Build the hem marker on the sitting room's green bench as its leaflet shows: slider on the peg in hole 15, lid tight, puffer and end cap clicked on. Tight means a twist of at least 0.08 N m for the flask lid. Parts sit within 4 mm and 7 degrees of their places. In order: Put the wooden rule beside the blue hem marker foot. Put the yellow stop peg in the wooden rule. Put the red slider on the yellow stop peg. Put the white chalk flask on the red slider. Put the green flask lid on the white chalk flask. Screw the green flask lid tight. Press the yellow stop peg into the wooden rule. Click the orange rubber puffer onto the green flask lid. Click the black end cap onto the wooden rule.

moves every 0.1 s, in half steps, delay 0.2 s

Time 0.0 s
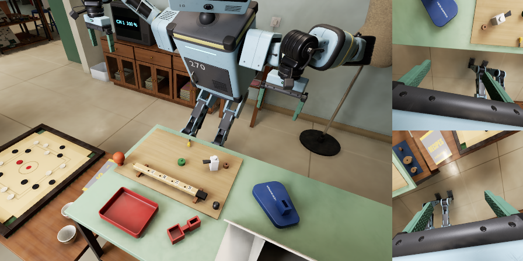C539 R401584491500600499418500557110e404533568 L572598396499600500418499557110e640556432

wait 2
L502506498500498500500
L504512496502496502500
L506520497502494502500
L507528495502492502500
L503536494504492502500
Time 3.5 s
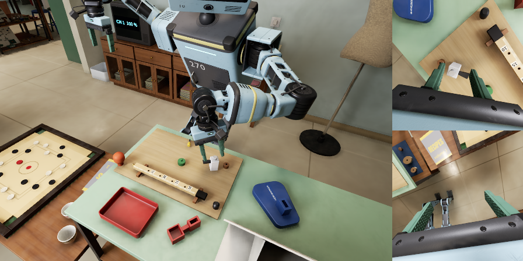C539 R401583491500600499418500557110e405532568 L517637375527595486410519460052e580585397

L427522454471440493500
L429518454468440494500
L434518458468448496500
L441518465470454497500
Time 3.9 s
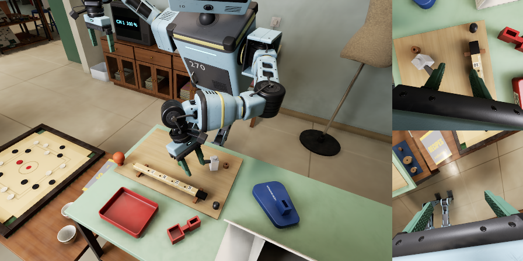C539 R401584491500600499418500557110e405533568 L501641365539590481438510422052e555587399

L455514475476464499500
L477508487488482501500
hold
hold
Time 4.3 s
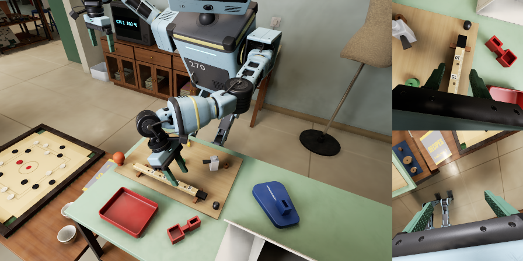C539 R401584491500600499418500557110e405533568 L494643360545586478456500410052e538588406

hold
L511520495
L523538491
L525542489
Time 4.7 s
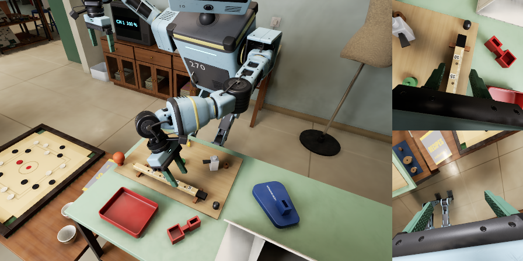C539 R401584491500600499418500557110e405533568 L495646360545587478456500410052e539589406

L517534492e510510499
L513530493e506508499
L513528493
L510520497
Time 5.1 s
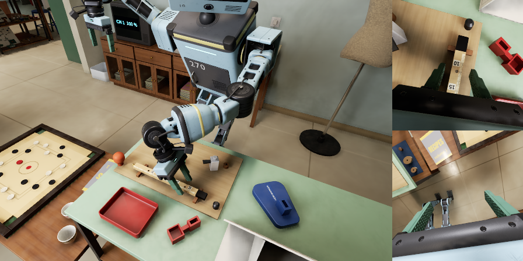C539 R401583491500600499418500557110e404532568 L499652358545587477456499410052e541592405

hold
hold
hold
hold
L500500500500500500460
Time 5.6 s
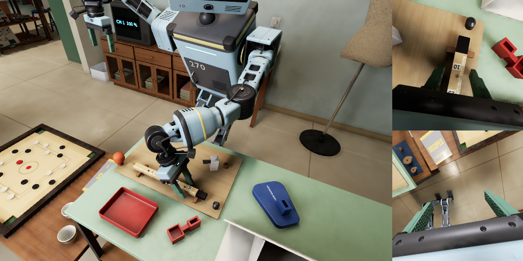C539 R401584491500600499418500557110e404533568 L500655357545587478456500410052e543594405

L500500500500500500460
L500500500500500500460
L500500500500500500463
hold
hold
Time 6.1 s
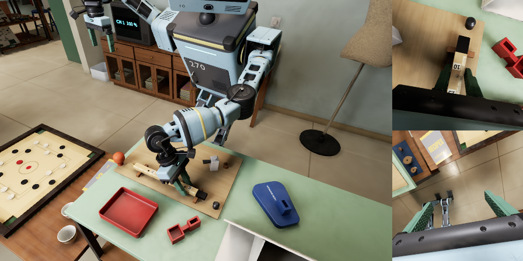C539 R401584491500600499418500557110e404533568 L500655357545587478456500410023e543594405

L500498500
L500482502
L500462502
L500452500
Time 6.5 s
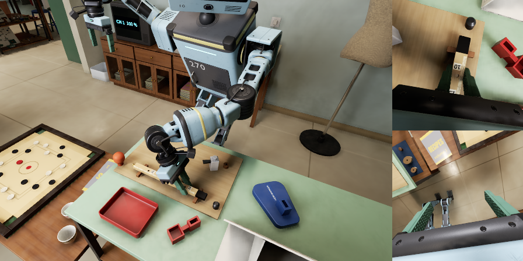C539 R401584491500600499418500557110e404533568 L500655358545587478456500410023e543593404

L500456500
L500472500
hold
hold
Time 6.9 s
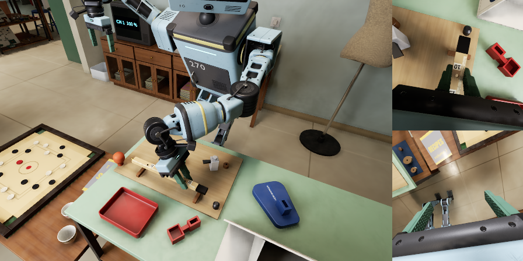C539 R401584491500600499418500557110e404533568 L500645358545587478456499410023e544589403

hold
L536490484507492525500
L574478468515484550500e646488458
L595468462517480560500e673488467
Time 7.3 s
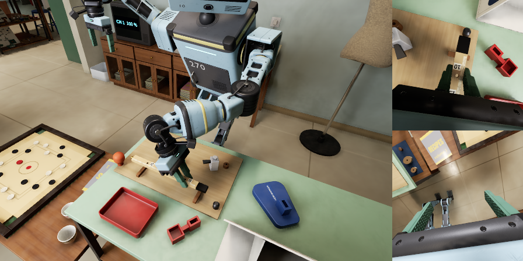C539 R400584492500600499418500557110e404533568 L502644357540590480457498410023e550589401

L590466470515480560500
L587466477512480558500
L589464480510480557500
L593460480510480557500
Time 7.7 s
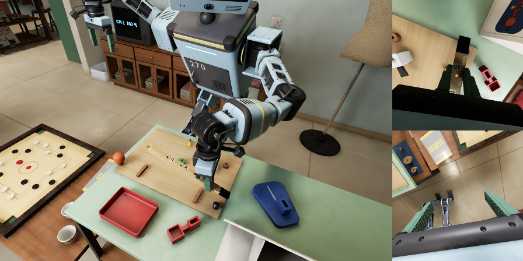C539 R401584491500600499418500557110e404533568 L524637350494600493475492403023e585588398

L595458478508480557500
L595458480506480555500
L595458482506478553500
L594456484504478553500
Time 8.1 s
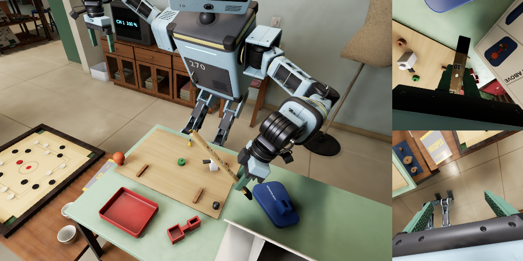C539 R401584491500600499418500557110e404533568 L542629346459591494492490401023e614589407

L594456484502478555500
L592468484504478555500
L591484482504476555500
L572510484503480543500
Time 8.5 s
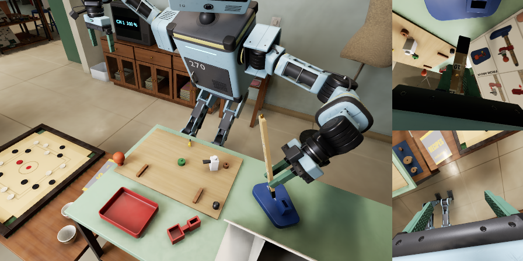C539 R401583491500600499418500557110e404533568 L562620343428568487512494401023e633585420

L551532490503486528500
L525528497502494514500
L508510499502498504500
hold
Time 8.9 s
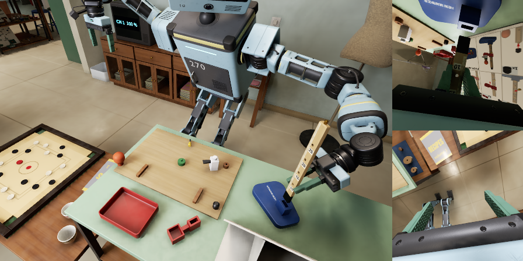C539 R401584491500600499418500557110e404533568 L574624340416550479524500403023e638583425

hold
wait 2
L498500500
L498500502
L498500502
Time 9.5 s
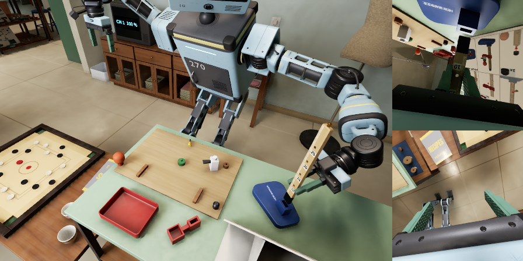C539 R401584491500600499418500557110e404532568 L574624340416550480524500403023e638583425

hold
hold
L502512500
L502522500
L502522500
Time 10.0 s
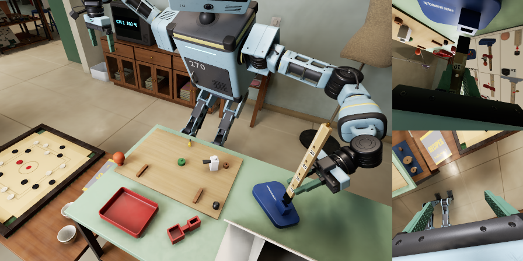C539 R401584491500600499418500557110e404532568 L574625341416550480524500403023e638583425

L502518498
L500516498
L500514500
L500508500
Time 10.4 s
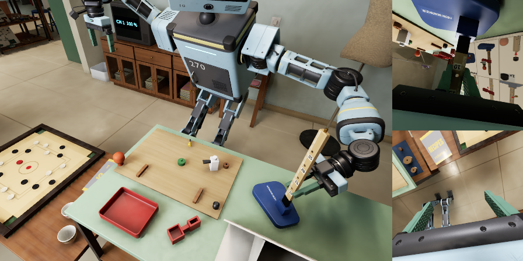C539 R401584491500600499418500557110e404532568 L574630340416550480524500403023e637584424

hold
hold
hold
hold
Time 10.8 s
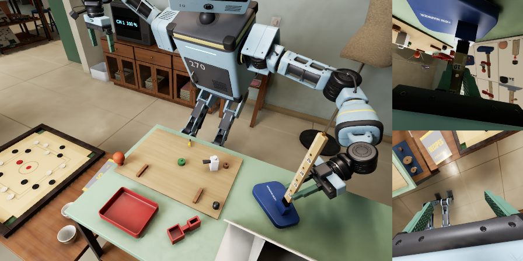C539 R401584491500600499418500557110e404532568 L574631340416550480524500403023e637585424

hold
L502500500
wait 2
L500508500
L500518500
L500522500
L502522500
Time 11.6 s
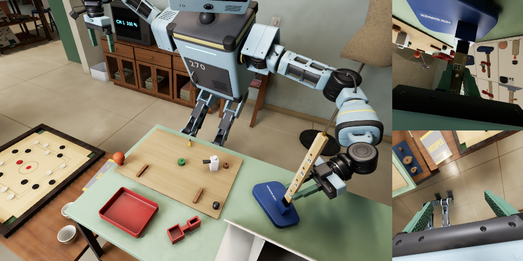C539 R401584491500600499418500557110e404532568 L574632340416550480524500403023e637585424

L502520500
L502520500
L500514500
hold
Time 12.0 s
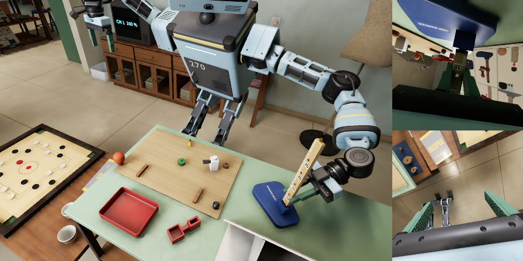C539 R401584491500600499418500557110e404532568 L574637340416550480524500403023e636587423

hold
hold
L500506500500500498517
hold
L500504500
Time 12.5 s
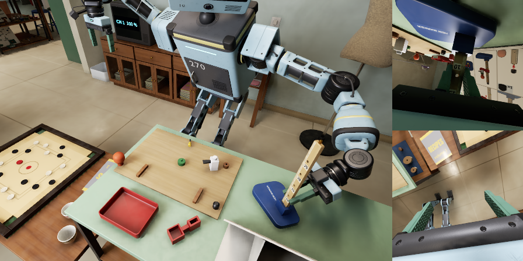C539 R401584491500600499418500557110e404532568 L574637340416550479524500403027e636587423

L500500500
L510492503
L529480507
L548478519500506498500
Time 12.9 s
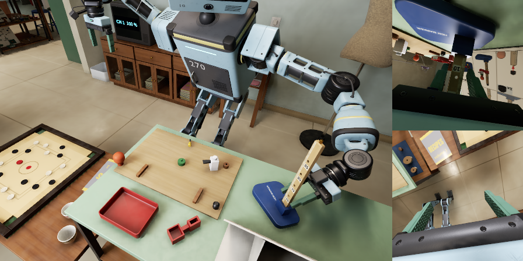C539 R401584491500600499418500557110e404533568 L575638340416550480524500403040e636587424

L559486533500516496500
L542506559503532492500
L506528589503554488500
L466538605503564488500
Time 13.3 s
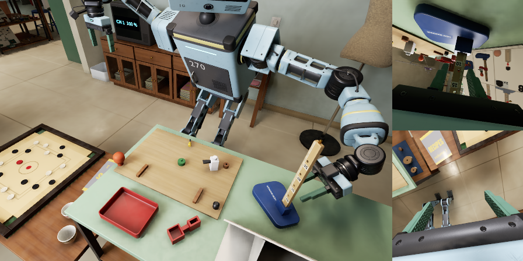C539 R401583491500600499418500557110e404532568 L585634346416552487516500401040e639583426

L432534603501562488500
L415530595497556490500
L410528585491552489500
L411524581487548491500
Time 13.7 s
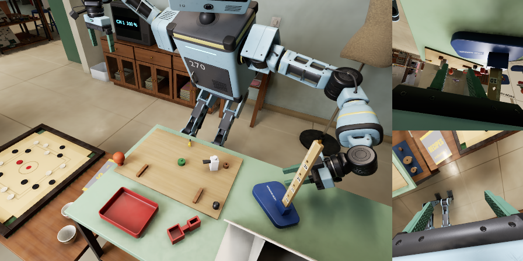C539 R401584491500600499418500557110e404532568 L573642370425560526468501405040e637585425

L415518581483544490500
L415508581477544489500e484508484
L413496579475546491500e476510477
L407486572475548491500
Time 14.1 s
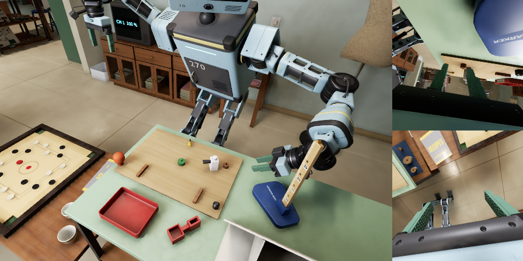C539 R401584491500600499418500557110e404533568 L557646385440569540441495420040e634589422

L406484564473550487500
L401486553469550487500
L396496547468552484500
L393504540466552482500
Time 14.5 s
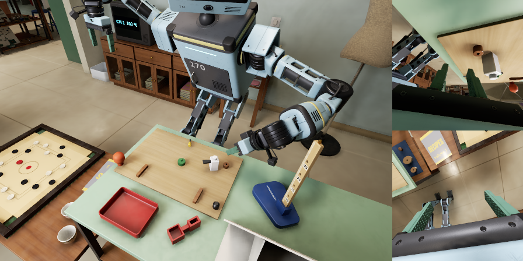C539 R401583491499600499418500557110e405533568 L537644400462582543415488449040e622595412

L392512534466552482500
L394512532464552482500
L396506535460552481500e346498475
L418500529467542488500
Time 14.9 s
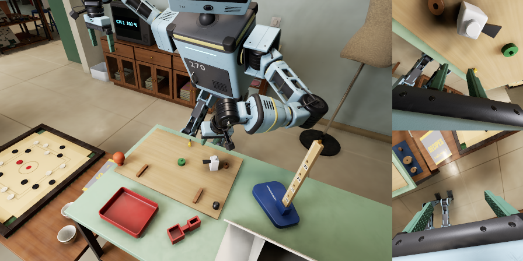C539 R401584491499600499418500557110e405533568 L514645408488595530401492488040e591602401

L462498514483520494500
L496502504
hold
hold
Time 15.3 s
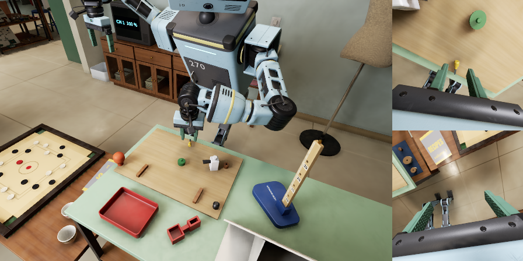C539 R400584491500600499418500557110e404532568 L500645412502599512401500513040e575601400

hold
L501520506496498502500
L503538510490496503500
L503542510
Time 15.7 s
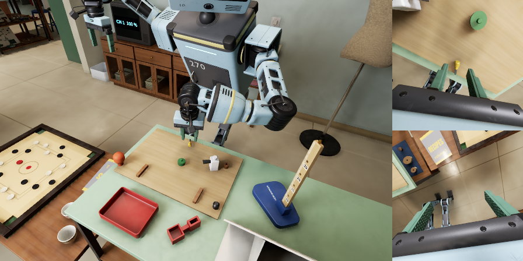C539 R401584491500600499418500557110e404532568 L500647413501599511401500512040e576602400

L501534506496498502500
L500530504
L502526504
L500516502
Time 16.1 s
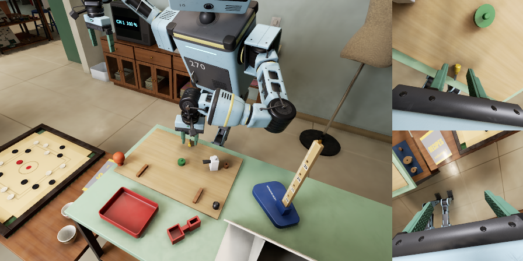C539 R401584491500600499418500557110e404532568 L501654414500600507401499511040e577605401

hold
L500500500
hold
L500500500500500500460
hold
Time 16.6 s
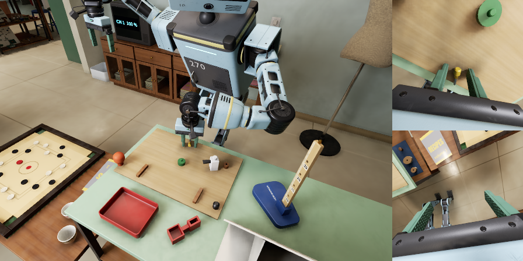C539 R401584491500600499418500557110e404532568 L501657415500600507401499511040e577606401

L500500500
hold
hold
hold
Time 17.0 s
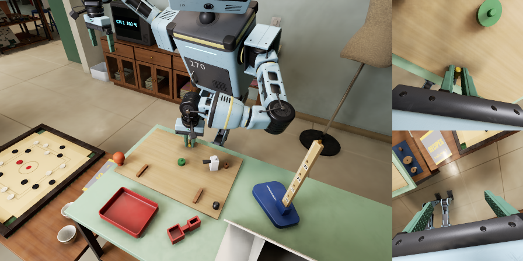C539 R401584491500600499418500557110e404532568 L501657415500600507401499511013e577606401

L500496500
L500480500
L500462500
L500454500
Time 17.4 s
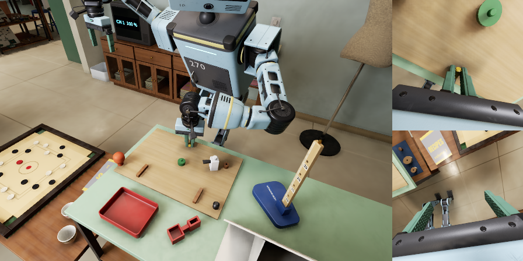C539 R401584491500600499418500557110e404532568 L501656415500600507401499511012e577606401

L500458502
L500474502
hold
L500500500
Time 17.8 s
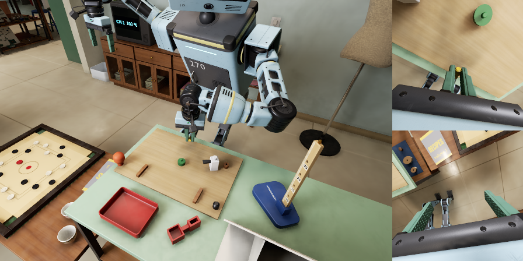C539 R401584491500600499418500557110e404532568 L501647415500600507401499511012e576602400

hold
L504498496500498500500
L537486474497480506500e553484498
L572474450495460511500e602476501
L591470440494450513500e625474512
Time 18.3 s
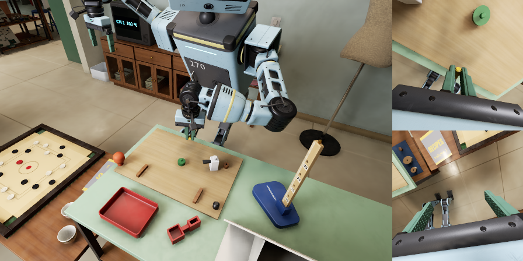C539 R400584491500600499418500557110e404532568 L504646413498600506400498505012e580601400

L595474438494448513500e624474524
L595474438492448513500e621468534
L596474436491450511500e614464541
L596474434491450509500
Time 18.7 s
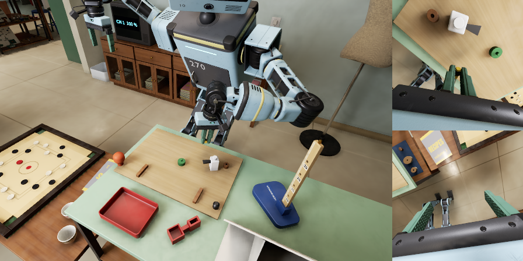C539 R401584491500600499418500557110e404532568 L521640401488599500405488472012e607595405

L596476434491450509500
L596478434489450509500
L596480432489448509500
L594480434491448507500
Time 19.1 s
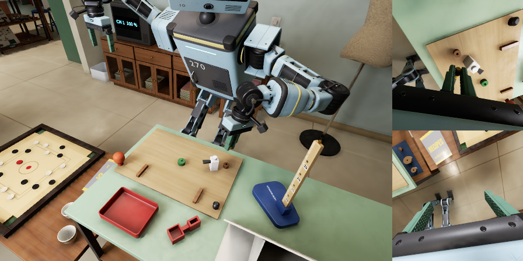C539 R401584491500600499418500557110e404532568 L542635387483598487423478440012e628587416

L594478434491450507500
L598478436489450509500
L602476437489452511500
L603478439489452513500e538470553
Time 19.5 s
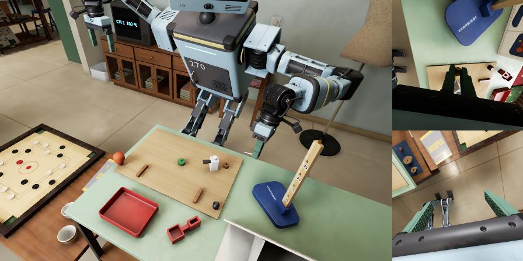C539 R401584491500600499418500557110e404532568 L563630373485595474453470417012e640579427

L600482437486452515500e531478546
L587484423484448518500
L570484411481448522500
L535494419486458519500
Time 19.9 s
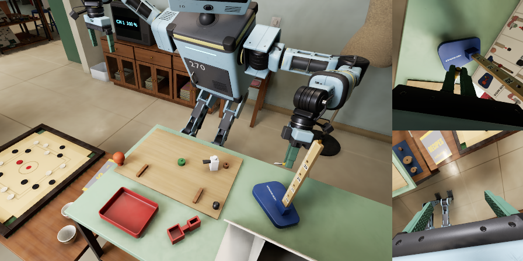C539 R401583491499600499418500557110e404532568 L587625357487589457495456410012e646573436

L501494436488470515500
L490498465493484507500
L493500489
hold
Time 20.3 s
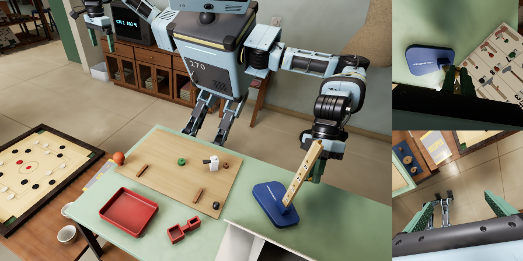C539 R401584491500600499418500557110e404532568 L591624344489584448520450416012e644575433

hold
L490498499500500502500
L480498498498500504500
L480498496
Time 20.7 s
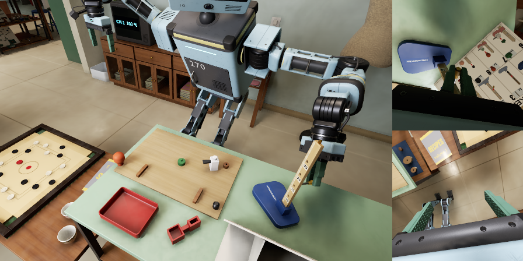C539 R401584491500600499418500557110e404532568 L590624343489584447521450416012e644575433

L486498496500500500500
L488498497
L490500497
L492500497
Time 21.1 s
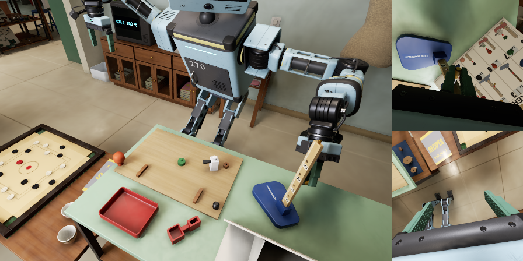C539 R401584491500600499418500557110e404532568 L586623342488584446522449416012e643576431

hold
hold
hold
L490500499
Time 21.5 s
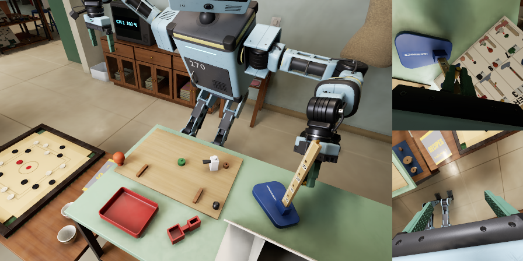C539 R401584491500600499418500557110e404532568 L585624342488584446522450416012e642577430

L480500496
L477500493500502498500
L479498494500502496500
hold
L496500500
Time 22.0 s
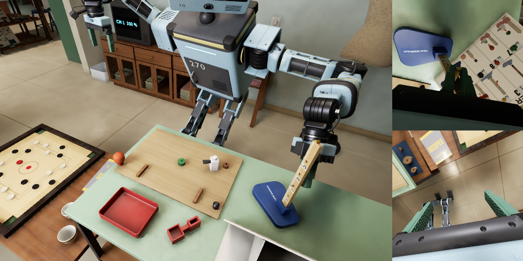C539 R401584491500600499418500557110e404532568 L581623341488584447520449416012e639579427

hold
hold
L498500500500500500534
hold
hold
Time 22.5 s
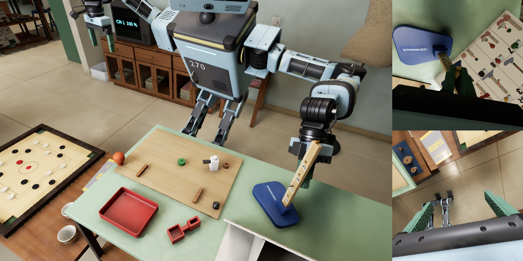C539 R401584491500600499418500557110e404532568 L581623341489584447520449416012e639579426

hold
hold
hold
L501490506
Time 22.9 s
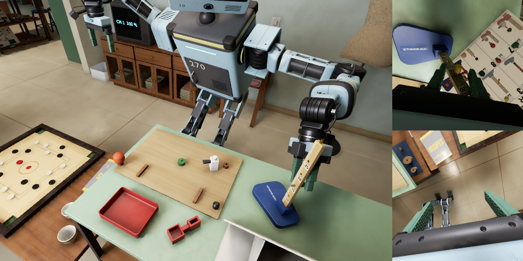C539 R401584491500600499418500557110e404532568 L580623341489584447520449416046e639579426

L504474517
L508462533502500502500
L508462551506500505500
L495482566513500513500
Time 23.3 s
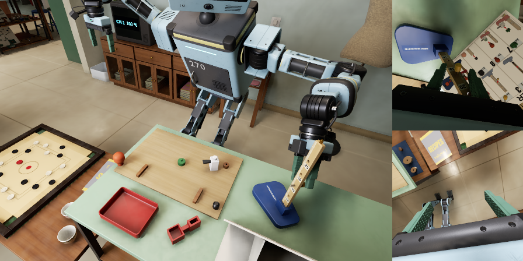C539 R401584491500600499418500557110e404532568 L581619345489584447520450416046e641577429

L465514577525504529500
L431534563530508540500
L400536531526510541500
L385536503522508537500
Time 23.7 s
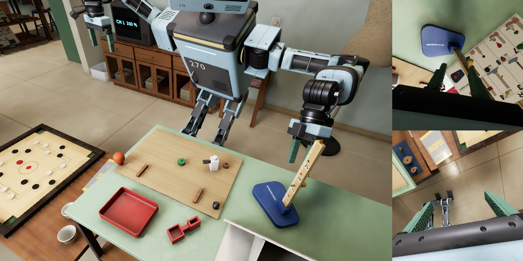C539 R401584491500600499418500557110e404532568 L577618358475587458525464410046e645574435

L385540487519506532500
L390540478515502530500
L395540466511498525500
L400540457508496521500e432544442
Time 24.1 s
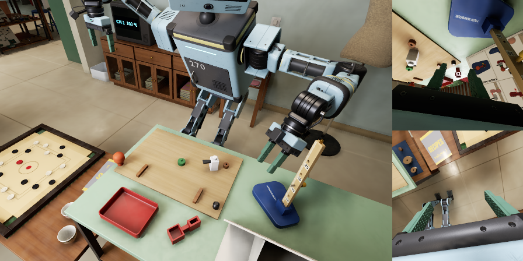C539 R401584491500600499418500557110e404532568 L553626358451583473527485405046e636582423

L401544449506492517500e426542445
L406544443504486515500e421542451
L410544440503482512500e416542456
L413544434501478510500e412540460
